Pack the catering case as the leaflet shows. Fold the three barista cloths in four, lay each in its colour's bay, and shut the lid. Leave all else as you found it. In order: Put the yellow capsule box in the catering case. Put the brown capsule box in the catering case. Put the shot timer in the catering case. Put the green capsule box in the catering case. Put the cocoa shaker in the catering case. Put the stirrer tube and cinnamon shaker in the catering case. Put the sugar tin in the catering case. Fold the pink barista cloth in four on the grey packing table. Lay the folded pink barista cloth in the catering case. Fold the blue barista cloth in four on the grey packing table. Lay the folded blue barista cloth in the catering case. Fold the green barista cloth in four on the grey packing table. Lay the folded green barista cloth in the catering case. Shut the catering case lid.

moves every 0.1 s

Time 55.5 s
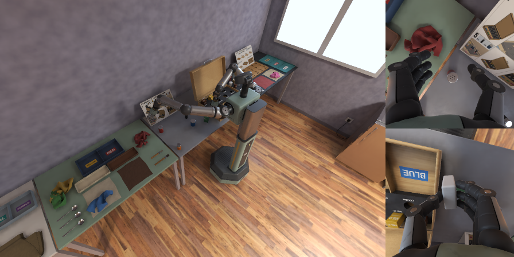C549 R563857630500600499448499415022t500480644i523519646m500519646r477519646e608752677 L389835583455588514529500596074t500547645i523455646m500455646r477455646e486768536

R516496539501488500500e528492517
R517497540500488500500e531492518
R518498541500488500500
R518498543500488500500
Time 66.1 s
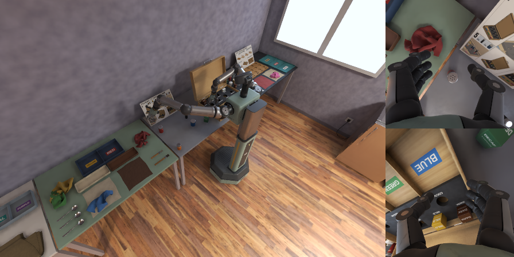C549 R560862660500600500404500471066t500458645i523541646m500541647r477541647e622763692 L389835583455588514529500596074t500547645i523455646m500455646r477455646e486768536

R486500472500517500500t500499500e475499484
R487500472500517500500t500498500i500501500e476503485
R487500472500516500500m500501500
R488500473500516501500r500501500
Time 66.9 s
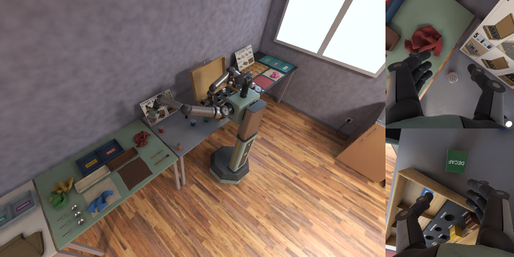C549 R547863636500600500402500521069t500456645i523542646m500542646r477542647e603763677 L389835582455588514529500596074t500547645i523455646m500455646r477455646e487768536

R487510476500512501500e480512483
R489513480500508500500
R492512485500506500500
R495508490
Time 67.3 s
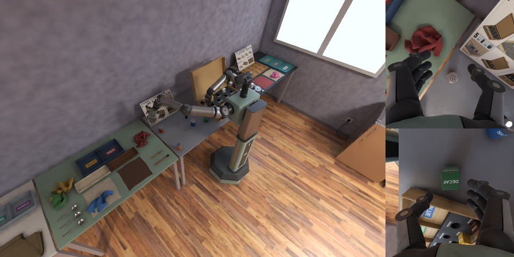C549 R542868627501600500407500536069t500456645i523542646m500543646r477543647e595768670 L389835583455588514529500596074t500547645i523455646m500455646r477455646e487768536

R498504495500501501500
hold
hold
hold
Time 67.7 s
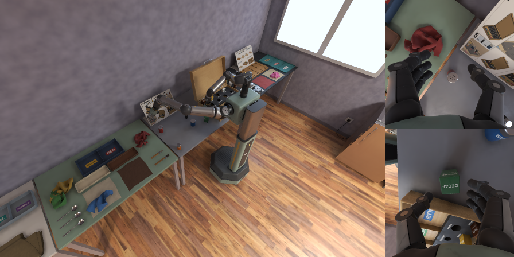C549 R541869626500600500407500537069t500456645i523542646m500543646r477543647e594769669 L389835583455588514529500596074t500547645i523455646m500455646r477455646e487768536

R502503500
R502508500t500501500i500499500m500499500r500499500
R501514500
R501518501m500498500r500498500
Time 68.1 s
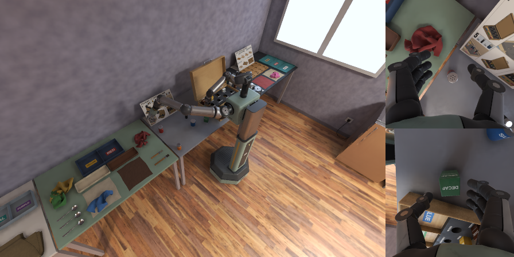C549 R541873626500600500407500536069t500456645i523542646m500542646r477542647e594772669 L389835583455588514529500596074t500547645i523455646m500455646r477455646e487768536

R501519501t500503500i500498500
R500518500t500501500
R501516499t500503500m500499500r500499500
R502514499t500501500e497508497
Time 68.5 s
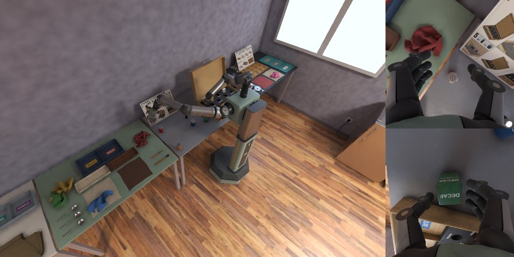C549 R541881626500600500407500536066t500458645i523541646m500541647r477541647e592777669 L389835583455588514529500596074t500547645i523455646m500455646r477455646e487768536

R502511500e497506497
R502508500e498505498
hold
hold
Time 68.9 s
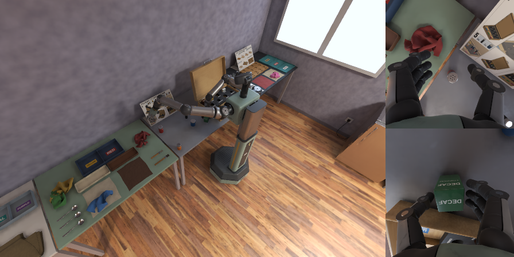C549 R541885626500600500407500536065t500458645i523540646m500541647r477541647e592779668 L389836583455588514529500596074t500547645i523455646m500455646r477455646e487768536

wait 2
Rt500502500i500498500m500498500r500498500
Rt500505500i500495500m500495500r500495500
hold
Rt500505500i500495500m500495500r500495500
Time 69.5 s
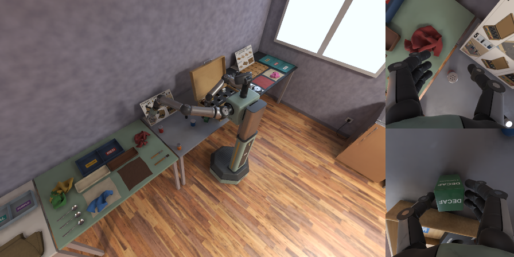C549 R541885626500600500407500536059t500461645i523537647m500537647r477537647e592779668 L389835583455588514529500596074t500547645i523455646m500455646r477455646e487768536

Rt500505500i500495500m500495500r500495500
Rt500505500i500495500m500495500r500495500
Rt500505500i500495500m500495500r500495500
Rt500505500i500495500m500495500r500495500
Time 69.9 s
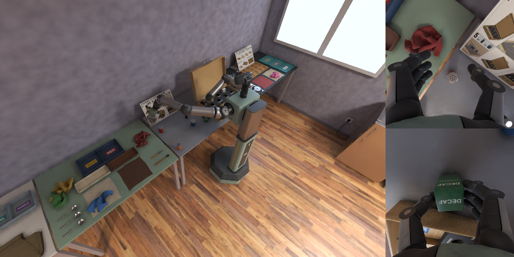C549 R541885626500600500407500536048t500466645i523532647m500532647r477532647e592779668 L389835583455588514529500596074t500547645i523455646m500455646r477455646e487768536

Rt500501500i500495500m500495500r500495500
Rt500503500i500499500m500499500r500499500
Rt500508498i500497499m500498499r500497499
Rt500514497i500496499m500496499r500496499
Rt500515497i500494499m500494499r500494499
Rt500514497i500493499m500493499r500493499
Ri500492499m500492499r500492499
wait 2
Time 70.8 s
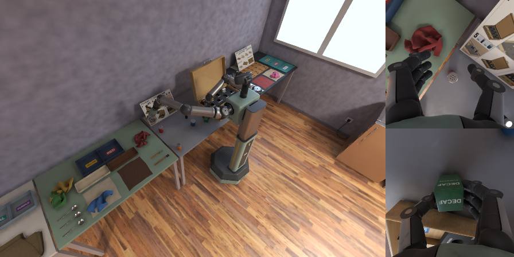C549 R541885626500600500407500536045t500468645i523530647m500531647r477531647e592779668 L389835583455588514529500596074t500547645i523455646m500455646r477455646e487768536

R501491499
R501480499
R501466500
R501457500
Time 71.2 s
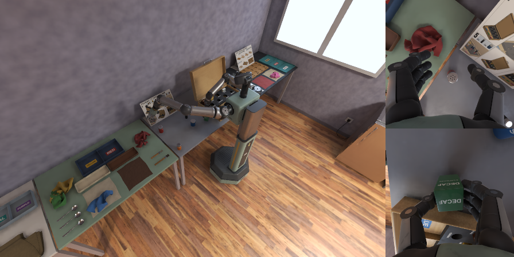C549 R541877626500600500407500536045t500468645i523530647m500530647r477531647e593774669 L389835583455588514529500596074t500547645i523455646m500455646r477455646e487768536

R502455501e507473500
R504458502e508474500
R507466508499498500500e511479505
R511476517499495499500
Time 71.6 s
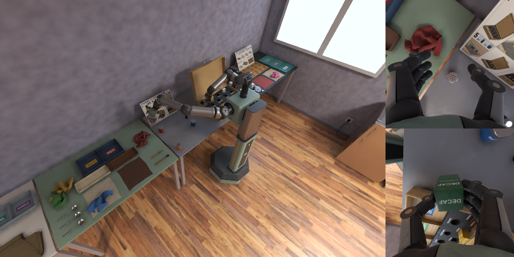C549 R542859627499600500406499535045t500468645i523530647m500530647r477531647e598763671 L389835582455588514529500596074t500547645i523455646m500455646r477455646e487768536

R517487527500491499500
R521495535500489500500
R522497538500489500500
R522497538500488500500e526493520
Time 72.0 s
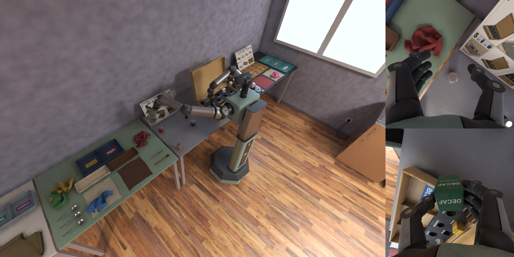C549 R549856642500600500402500521045t500468645i523530647m500530647r477531647e608760681 L389835583455588514529500596074t500547645i523455646m500455646r477455646e487768536

R521497537500488500500e526492518
R520498537500489500500
R521499537500489500500
R522500538501488500500
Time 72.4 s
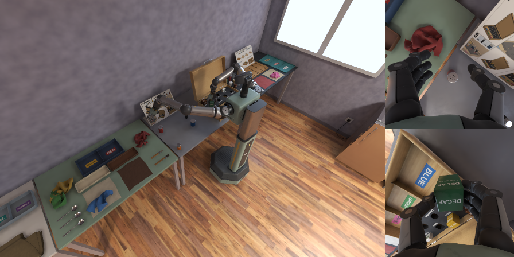C549 R558855658500600499400500503045t500468645i523530647m500530647r477531647e621757689 L389835582455588514529500596074t500547645i523455646m500455646r477455646e486768536

R523498538501488500500
R523497538500488499500e527495510
R523497539500488499500e527495508
R522497539500489500500e526496508
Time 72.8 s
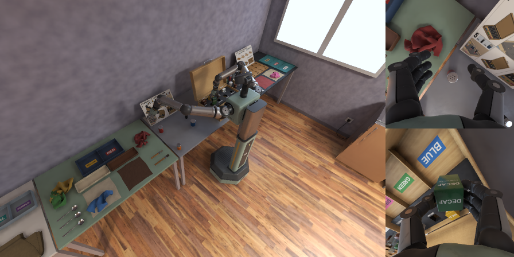C549 R567855676500600500401500485045t500468645i523530647m500530647r477530647e634756695 L389835583455588514529500596074t500547645i523455646m500455646r477455646e487768536

R523498539500489500500
R524498538501488500500
R523497538501488500500
R521496540500489500500
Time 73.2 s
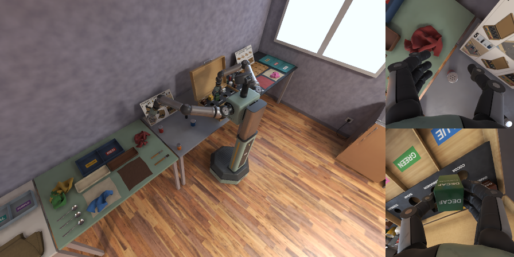C549 R576854693500600500405500468045t500468645i523530647m500530647r477530647e646755698 L389835583455588514529500596074t500547645i523455646m500455646r477455646e486768536

R520497540500489500500e517498502
R520499538500488500500e514498501
R520499538501488500500e511500501
R518500539501489500500e507501501
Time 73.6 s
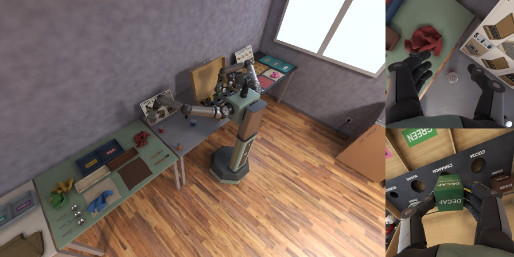C549 R584853710500600500413500451045t500468645i523530647m500530647r477530647e654754699 L389835583455588514529500596074t500547645i523455646m500455646r477455646e487768536

R511501540500489500500
R504504541500490500500e489510503
R498508542501491500500e482517505
R495511540501492500500
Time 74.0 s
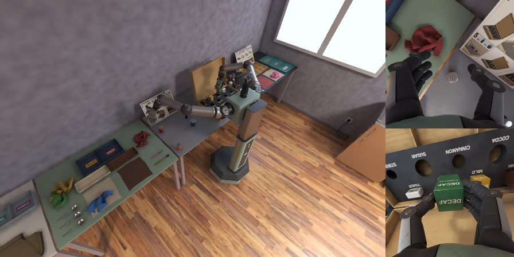C549 R586855729500600500421500439045t500468645i523530647m500530647r477530647e651758700 L389835583455588514529500596074t500547645i523455646m500455646r477455646e486768536

R495517532501493500500e477521503
R496522521501495500500e481524504
R499526511
R501526503
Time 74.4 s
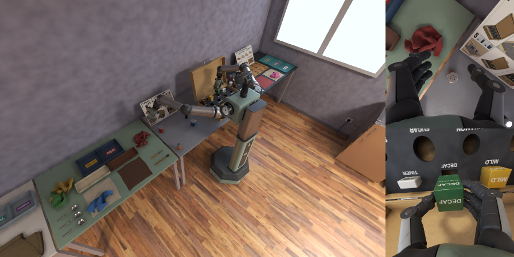C549 R583865739500600500426500433045t500468645i523530647m500530647r477530647e644767702 L389835583455588514529500596074t500547645i523455646m500455646r477455646e487768536

R503522499
R503515499
R502506499
R502502499
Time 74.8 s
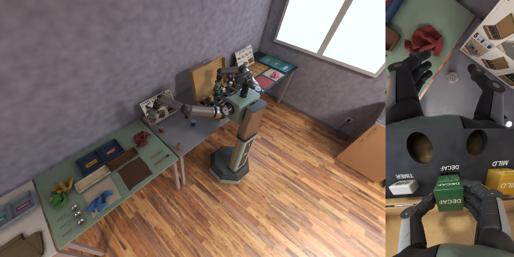C549 R584872739500600500426500433045t500468645i523530647m500530647r477530647e644771703 L389835583455588514529500596074t500547645i523455646m500455646r477455646e487768536

hold
hold
R501500499
R501502498
R500503497
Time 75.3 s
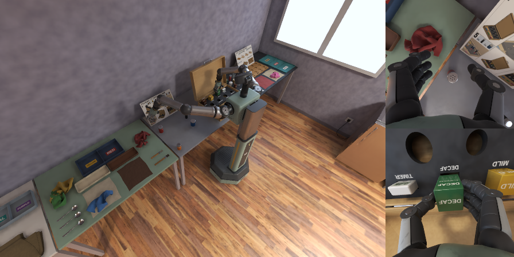C549 R584873739500600500426501433045t500468645i523530647m500530647r477530647e644771703 L389835583455588514529500596074t500547645i523455646m500455646r477455646e486768536

R500502498
R500502498
R501502498
hold
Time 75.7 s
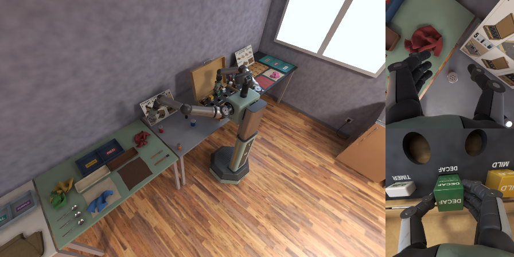C549 R583874738500600500426501433045t500468645i523530647m500530647r477530647e643772703 L389835583455588514529500596074t500547645i523455646m500455646r477455646e486768536

R502500499
R502500499
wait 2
R501501499
R501503499
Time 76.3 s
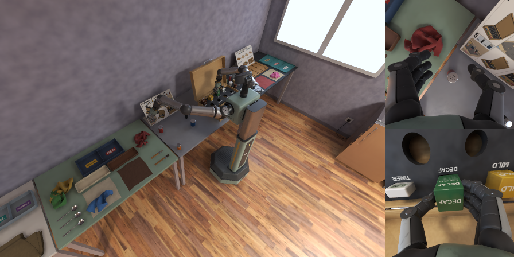C549 R584875738500600500426501433045t500468645i523530647m500530647r477530647e644772703 L389835583455588514529500596074t500547645i523455646m500455646r477455646e486768536

R501505499
R502507499
R502508500
R501508500
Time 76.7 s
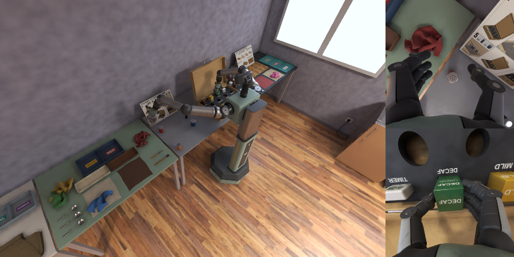C549 R584878738500600500426500433045t500468645i523530647m500530647r477530647e643774703 L389835583455588514529500596074t500547645i523455646m500455646r477455646e486768536

R501507500e497511501
R502506499e498512501
R502506499e499510501
R501504499e499509501
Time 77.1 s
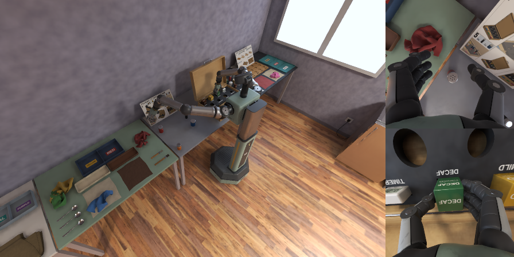C549 R583881738500600500426501433045t500468645i523530647m500530647r477530647e643778704 L389835583455588514529500596074t500547645i523455646m500455646r477455646e487768536

R502503499
R502502499
R502501500
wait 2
Rt500510498i500494499m500495499r500494499
Rt500503500i500498500m500498500r500498500
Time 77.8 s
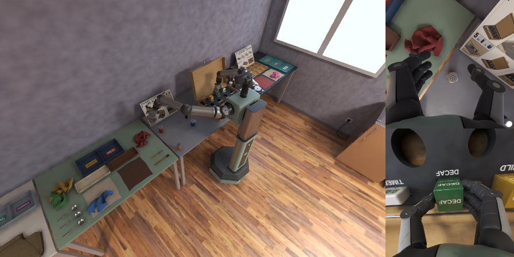C549 R584882738500600500426500433045t500468645i523530647m500530647r477530647e644779704 L389835583455588514529500596074t500547645i523455646m500455646r477455646e486768536

Rt500499500i500501500m500501500r500501500
hold
Ri500501500m500501500r500501500
Rt500500499i500501500m500501500r500501500
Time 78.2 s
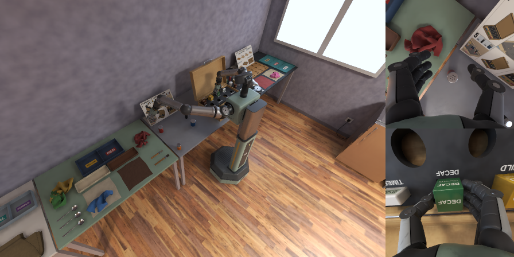C549 R584882738500600500426500433048t500466645i523531647m500532647r477532647e643779704 L389835583455588514529500596074t500547645i523455646m500455646r477455646e486768536

Rt500497500i500503500m500503500r500503500
Rt500493500i500507500m500507500r500507500
Rt500492500i500507500m500507500r500507500
Rt500495500
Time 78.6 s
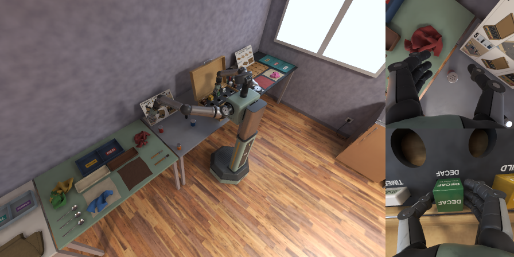C549 R584882738500600500426501433059t500461645i523537647m500537647r477538647e643779704 L389835583455588514529500596074t500547645i523455646m500455646r477455646e486768536

hold
hold
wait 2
R501490499 L505502499499500499500
R501480499 L508506499499500497500
